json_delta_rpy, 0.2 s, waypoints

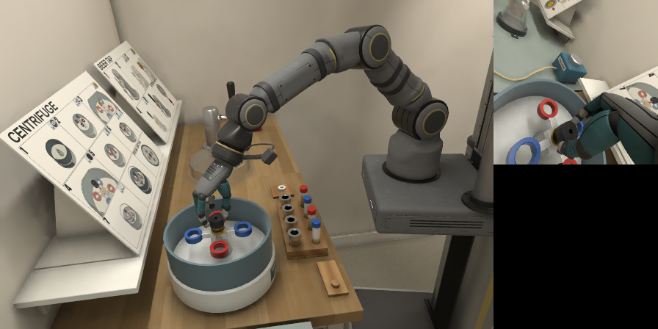R 521 362 147, 0 0 -100, 71 71 0, 19, tips 12 17 105, 13 60 105, 6 38 58. Base. Camera 339 905 563, 17 -87 -47, -99 -15 -9

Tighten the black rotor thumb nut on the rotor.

{"arm": {"position": {"x": 0.3, "y": -0.4, "z": -0.4}, "rotation": {"roll": 0.1, "pitch": -0.1, "yaw": 0.0}, "grip": 0.12, "thumb": {"thumb_x": -16.6, "thumb_y": 6.8, "thumb_z": -0.9}, "index": {"index_x": 15.8, "index_y": -6.9, "index_z": 0.2}, "middle": {"middle_x": 0.0, "middle_y": 0.0, "middle_z": -0.7}}, "base": {"forward": 0.0, "left": 0.1, "turn_left": 0.0}}
